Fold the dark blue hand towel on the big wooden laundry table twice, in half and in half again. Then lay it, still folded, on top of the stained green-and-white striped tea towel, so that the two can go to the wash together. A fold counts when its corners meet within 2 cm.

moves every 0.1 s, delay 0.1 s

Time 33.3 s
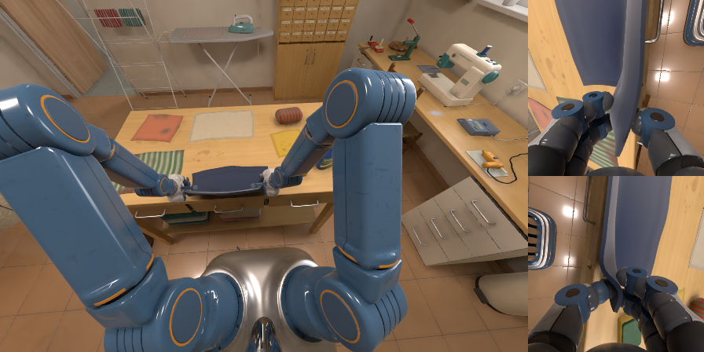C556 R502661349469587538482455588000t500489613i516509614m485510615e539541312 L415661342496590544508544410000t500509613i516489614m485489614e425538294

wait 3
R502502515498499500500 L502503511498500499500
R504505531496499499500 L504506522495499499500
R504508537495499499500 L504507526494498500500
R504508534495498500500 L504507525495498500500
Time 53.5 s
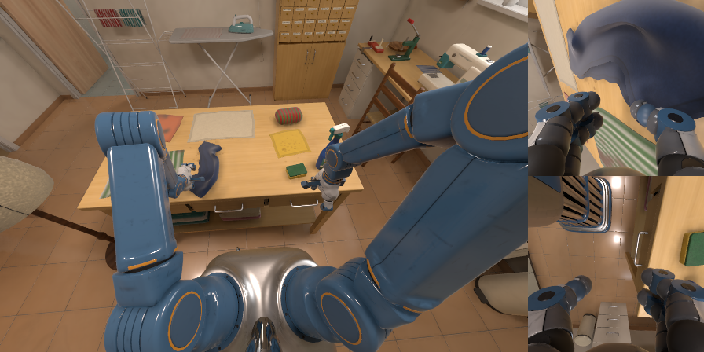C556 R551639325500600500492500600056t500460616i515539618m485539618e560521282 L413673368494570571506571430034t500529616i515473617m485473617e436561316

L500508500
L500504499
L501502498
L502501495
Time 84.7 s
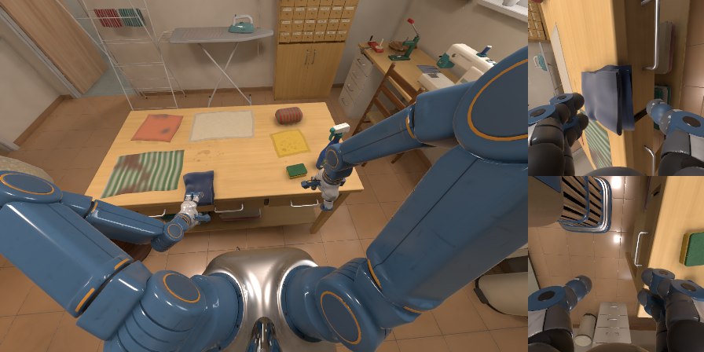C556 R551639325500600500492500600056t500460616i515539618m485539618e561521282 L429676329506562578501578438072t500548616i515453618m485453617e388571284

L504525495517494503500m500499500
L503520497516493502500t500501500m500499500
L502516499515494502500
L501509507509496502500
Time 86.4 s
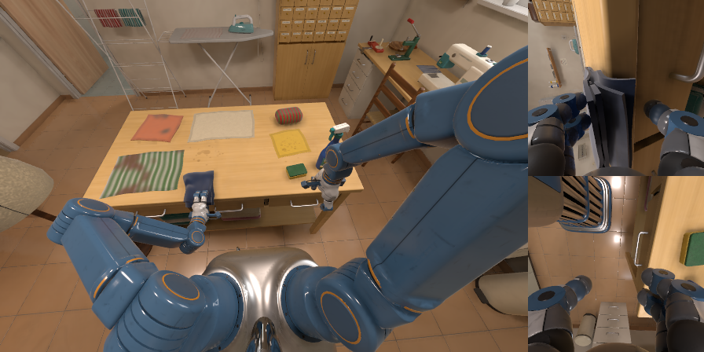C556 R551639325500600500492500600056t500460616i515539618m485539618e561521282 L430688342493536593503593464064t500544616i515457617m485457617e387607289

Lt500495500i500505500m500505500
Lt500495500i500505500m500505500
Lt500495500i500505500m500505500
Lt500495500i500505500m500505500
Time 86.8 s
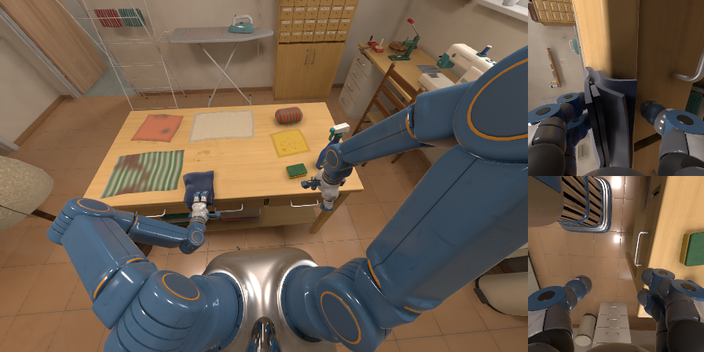C556 R551639325500600500492500600056t500460616i515539618m485539618e561521282 L430688342493536593503593464055t500539616i515461618m485462617e387607289

Lt500495500i500505500m500505500
Lt500495500i500506500m500505500
Lt500500499m500506500
Lt500501500i500506500
Li500507499m500507499
Li500507499m500507499
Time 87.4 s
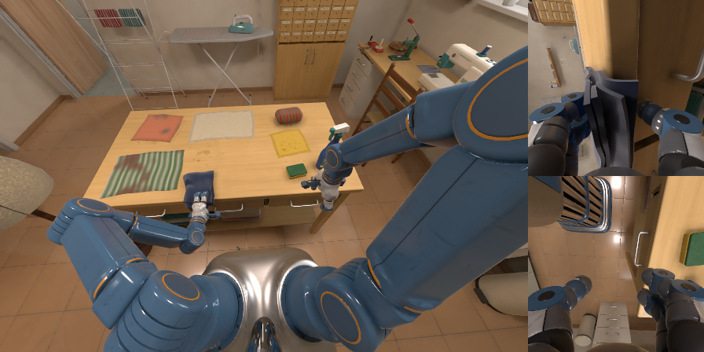C556 R551639325500600500492500600056t500460616i515539618m485539618e561521282 L430688342493536593503593464047t500536616i515466618m485466618e387607289

Li500508499m500507499
Lt500498500i500504499m500503499
Lt500495499i500506498m500506498
hold
Lt500495499
Lt500496499
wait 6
Lt500497499i500506498
Lt500496499i500507498m500506498
Lm500507498
Lt500495499i500507498
Li500508498m500508498
Lt500495499m500508498
Lt500495498i500509497m500509497
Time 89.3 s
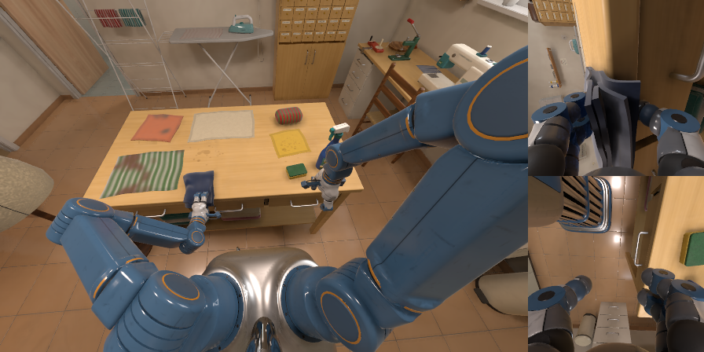C556 R551639325500600500492500600056t500460616i515539618m485539618e561521282 L430688342493537593503593464039t500530615i515468618m485468618e387607289

L500501501t500494498i500510497m500509497
Lt500494498m500510497
Lt500494498i500510497
Li500510497m500510497
Lt500494499i500511497m500510497
hold
Lt500494498
Lt500493498m500510497
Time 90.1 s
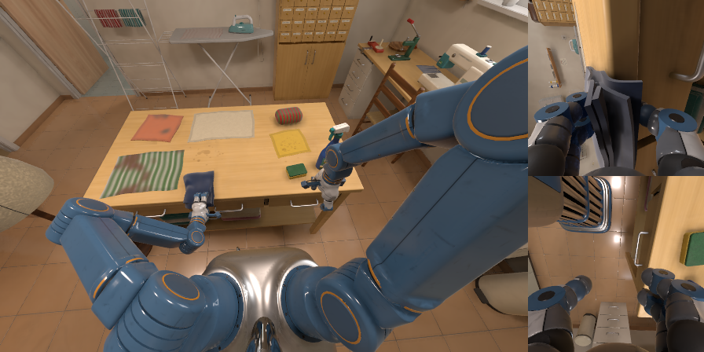C556 R551639325500600500492500600056t500460616i515539618m485539618e561521282 L430688342493537593503593463035t500528614i515470618m485471617e387606289

Li500511496
L500502501501500500500m500511497
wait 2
L500501501m500511496
Lt500493497i500512496
L500500501
hold
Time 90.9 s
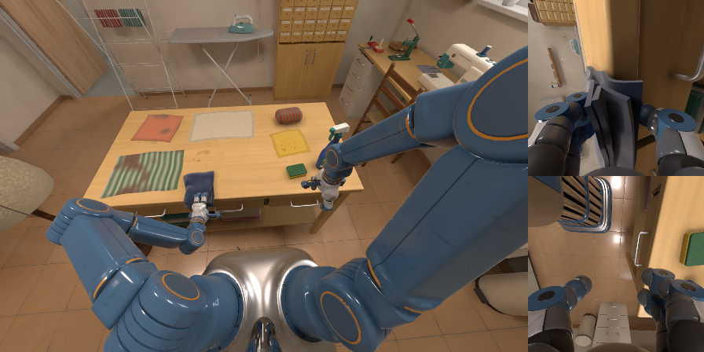C556 R551639325500600500492500600056t500460616i515539618m485539618e561521282 L430688342493536593503593464034t500528615i515471618m485471618e387607289

L500500500t500492497
L500499500
L500499500
L500498499
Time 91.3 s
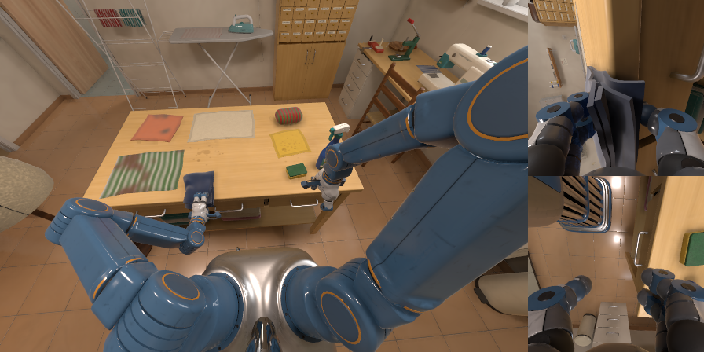C556 R551639325500600500492500600056t500460616i515539618m485539618e561521282 L430687342493536593503593464034t500529615i515472618m485472618e387606289

L500498499
L500497498
L500497498t500490496
L500496497
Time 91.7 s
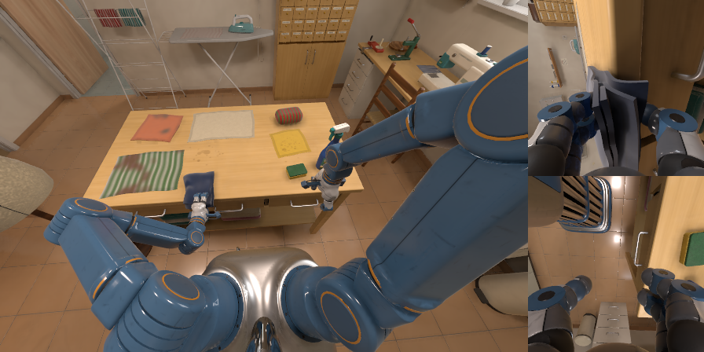C556 R551639325500600500492500600056t500460616i515539618m485539618e561521282 L430687341493536593503593464034t500530616i515474617m485474617e387606288

L500495497m500508497
L501495496
L501494495
L501494495t500487495
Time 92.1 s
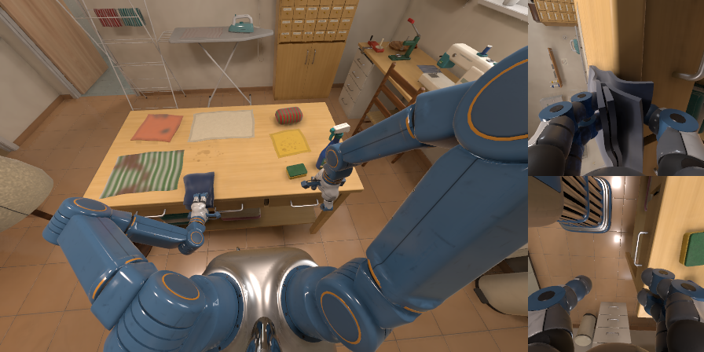C556 R551639325500600500492500600056t500460616i515539618m485539618e561521281 L430686341493536593503593464034t500532616i515476617m485476616e387605288

L501493494
L501492493
L500493494t500488495i500506498m500505498
L500496497t500495498m500504499
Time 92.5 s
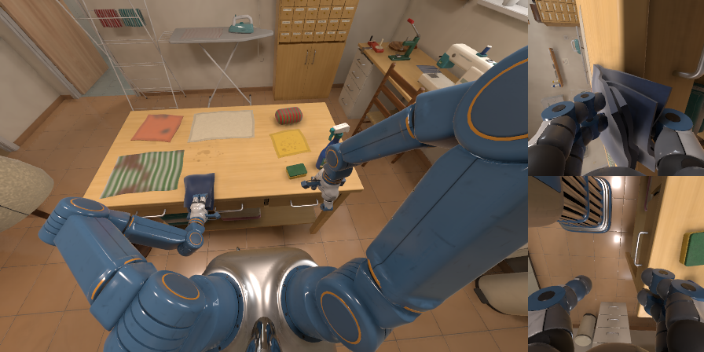C556 R551639325500600500492500600056t500460616i515539618m485539618e561521282 L430683340493536593503593464018t500521612i515481615m485481615e386604288

L500496498t500497499i500504499
L500497498m500503499
Lt500498500i500503499m500503499
Lt500498500i500503499m500503499
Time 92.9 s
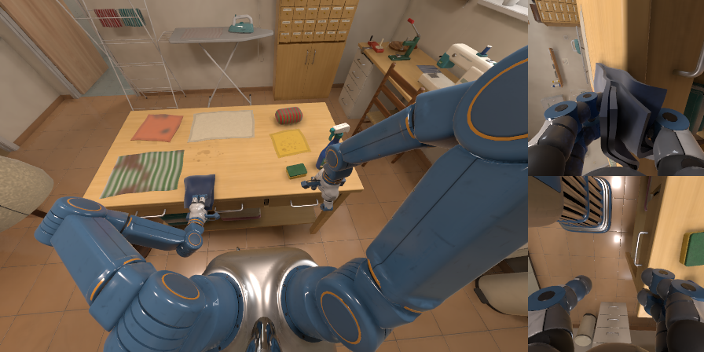C556 R551639325500600500492500600056t500460616i515539618m485539618e561521282 L430682339493536593503593464014t500519612i515482615m485482615e385603287

Lt500497500m500503499
Li500503499m500504499
Li500504499
Lt500497499
Li500505499m500504499
Li500505498m500505498
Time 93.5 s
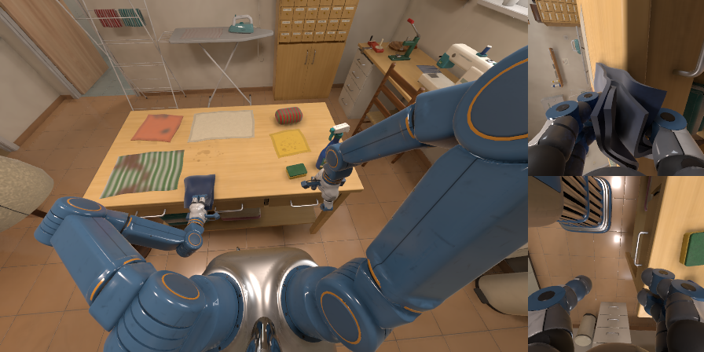C556 R551639325500600500492500600056t500460616i515539618m485539618e561521282 L430682339493536593503593464012t500518612i515483615m485483615e385603287

L500497500499500500500t500496499
L500487502497500500500
L500476504495500499500
L500470505494500499500i500505498m500505498
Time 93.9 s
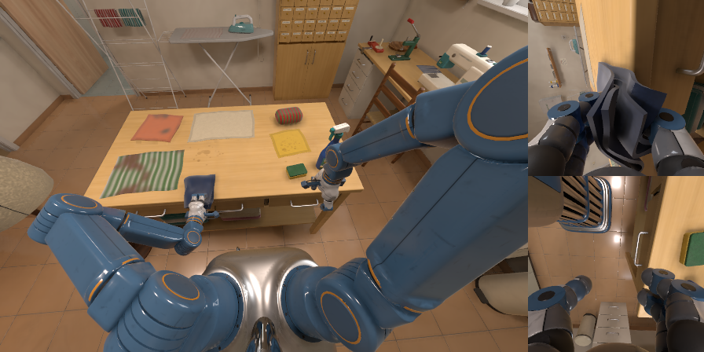C556 R551639325500600500492500600056t500460616i515539618m485539618e561521282 L430679339493539592503592461010t500517613i515484615m485484615e386599288

L500468506493500500500t500496498e502453497
L498462509494500500500m500506498
L496456511496500500500
L495453513496500499500
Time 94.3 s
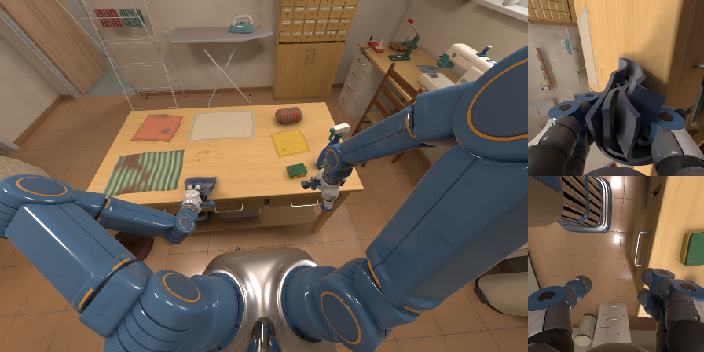C556 R551639325500600500492500600056t500460616i515539618m485539618e561521282 L429663343493547588504588453010t500517613i515485616m485484616e387578287

L493453515496500499500t500495498i500505497
L492460516496500500500
L489470518496500500500
L482483522i500506498m500506497
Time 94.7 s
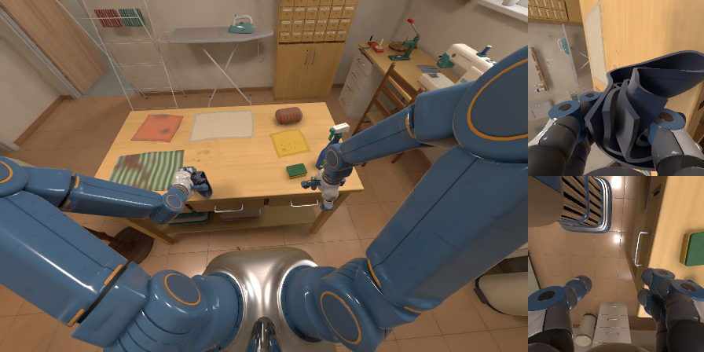C556 R551639325500600500492500600056t500460616i515539618m485539618e561521282 L426645350493553585504585447010t500517613i515485616m485485616e395552280

L474492525
L466497527
L461498528t500494497i500506497
L458497529
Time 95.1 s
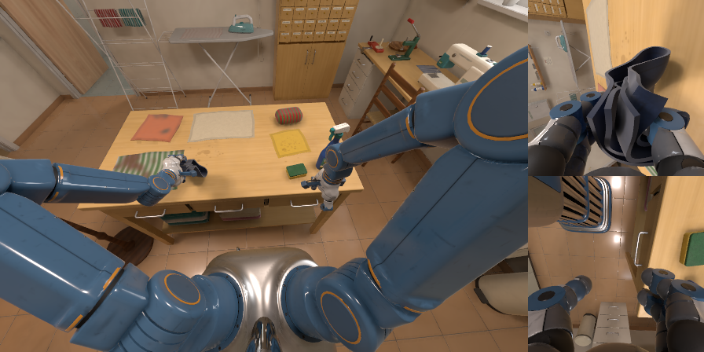C556 R551639325500600500492500600056t500460616i515539618m485539618e561521282 L413641361493554584504584446010t500517614i515485616m484485616e397548277

L456497530e487515497
L454498530
L455498530
L459498528
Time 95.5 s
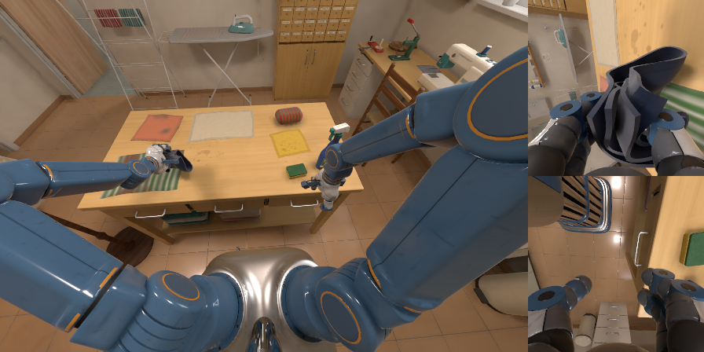C556 R551639325500600500492500600056t500460616i515539618m485539618e561521282 L393641375493554584505584446009t500517614i515486616m484485616e392554276

L462499526
L465499524
L467500522
L468501521
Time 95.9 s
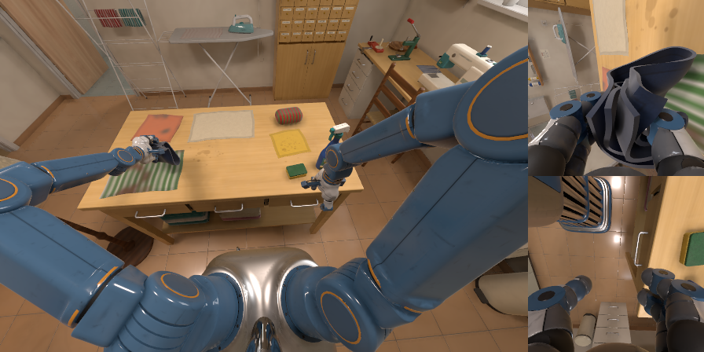C556 R551639325500600500492500600056t500460616i515539618m485539618e561521282 L377640386494554584504584446009t500517614i515486616m484485616e387564278

L469501522
L469501521
L469502520
L469502519
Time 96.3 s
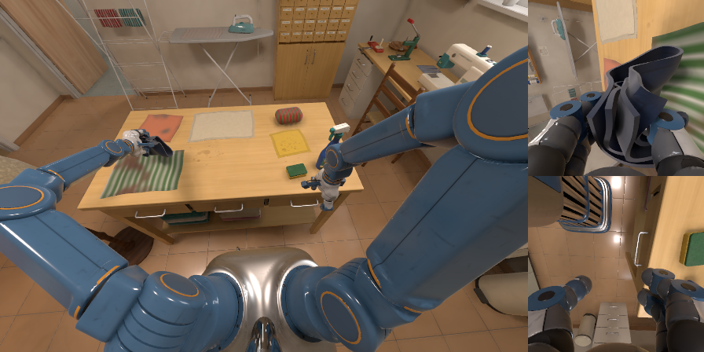C556 R551639325500600500492500600056t500460616i515539618m485539618e561521282 L363641396494554584504584446009t500517614i515486616m484485616e384578281

L473501516
L485501509
hold
hold
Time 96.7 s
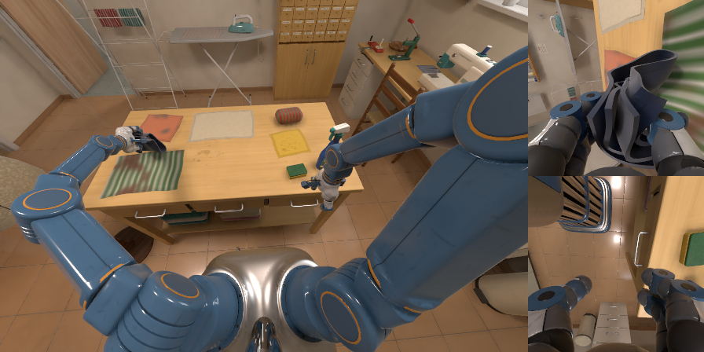C556 R551639325500600500492500600056t500460616i515539618m485539618e561521282 L354643402494554584505584446009t500517614i515486616m484485616e385591287

L499498499
hold
hold
hold
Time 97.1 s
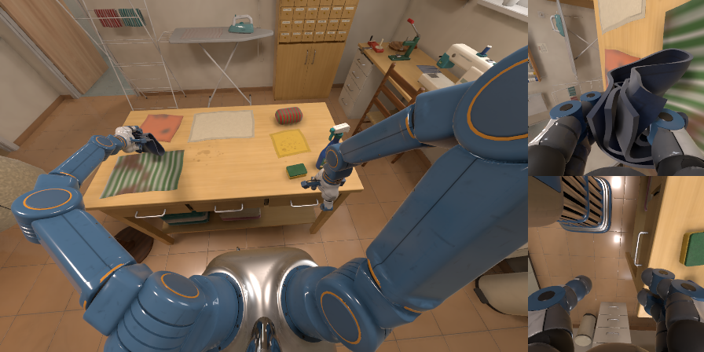C556 R551639325500600500492500600056t500460616i515539618m485539618e561521282 L353642402493554584504584446009t500517614i515486616m484485616e385591287

hold
hold
hold
hold
